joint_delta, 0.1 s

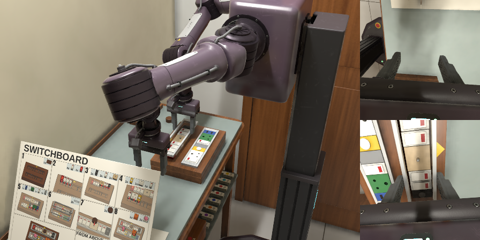R joints 76 27 -111 109 -67 -21 80, 335 -75 104, -1 0 -100, 100 1 -1, 59. L joints 97 71 -124 134 -68 -17 -120, 294 260 180, 0 0 -100, 100 2 0, 70. Torso joints 847. Base. Camera -171 1081 935, 35 -77 -53, -91 -40 -1

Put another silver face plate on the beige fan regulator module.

R498501499499502498497490
